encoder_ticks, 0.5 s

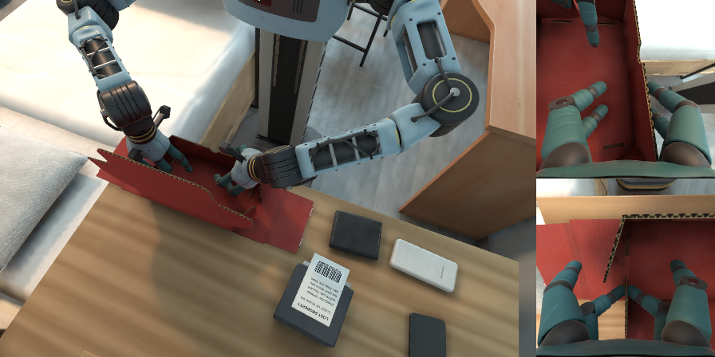R joints 68 34 -74 91 72 -93 -37, 499 -140 40, 0 0 -100, 0 100 0, 112, tips 19 -66 131, 19 66 131, -19 8 125, -19 -6 126. L joints 75 38 -94 93 113 -56 39, 442 19 33, -18 -61 -77, -98 10 14, 50, tips 19 33 131, 19 -33 131, -19 -34 131, -19 33 131. Torso joints 650. Base. Camera 759 211 699, -44 -13 -89, -36 93 4
2817,2439,1207,3082,2864,988,1630,112,19,-66,131,19,66,131,-19,8,125,-19,-6,126,2898,2484,983,3105,3332,1415,2487,50,19,33,131,19,-33,131,-19,-34,131,-19,33,131,650,0,0,2048

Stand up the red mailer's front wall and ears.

2818,2437,1207,3078,2865,987,1628,57,19,-23,133,19,45,136,-19,-4,118,-19,6,119,2889,2475,984,3086,3342,1409,2471,49,19,33,132,19,-33,130,-19,-48,132,-19,33,131,649,0,0,2048
